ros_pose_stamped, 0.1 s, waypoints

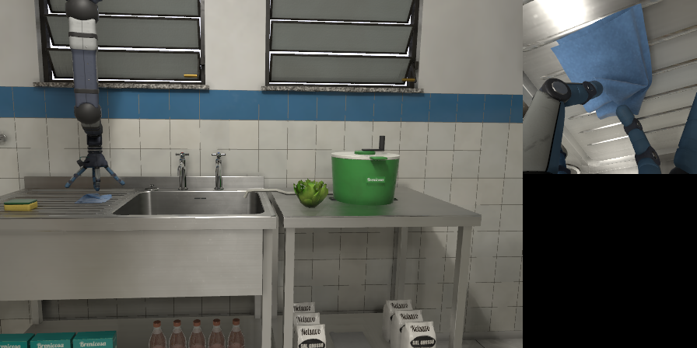R 269 81 950, 1 1 -100, 89 46 1, 29, tips 0 -22 146, 114 0 130, 0 22 146, -110 0 133. Base. Camera -1389 -532 1229, 99 -6 -13, -6 -100 1
pose: {position: {x: 0.2685, y: 0.0809, z: 0.9500}, orientation: {x: 0.521, y: 0.854, z: 0.007, w: 0.002}}
gripper: {position: 0.0285}
thumb: {thumb_x: 0.0000, thumb_y: -0.0222, thumb_z: 0.1462}
index: {index_x: 0.1136, index_y: 0.0000, index_z: 0.1296}
middle: {middle_x: -0.0002, middle_y: 0.0223, middle_z: 0.1458}
ring: {ring_x: -0.1098, ring_y: 0.0001, ring_z: 0.1333}
base: {forward: 0.0000, left: 0.0000, turn_left: 0.000}

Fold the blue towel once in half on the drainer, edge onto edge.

pose: {position: {x: 0.2535, y: 0.0725, z: 0.9349}, orientation: {x: 0.518, y: 0.856, z: 0.000, w: 0.002}}
gripper: {position: 0.0232}
thumb: {thumb_x: 0.0000, thumb_y: -0.0209, thumb_z: 0.1458}
index: {index_x: 0.1134, index_y: 0.0000, index_z: 0.1304}
middle: {middle_x: -0.0002, middle_y: 0.0209, middle_z: 0.1455}
ring: {ring_x: -0.1139, ring_y: 0.0001, ring_z: 0.1294}
base: {forward: 0.0000, left: 0.0006, turn_left: 0.000}
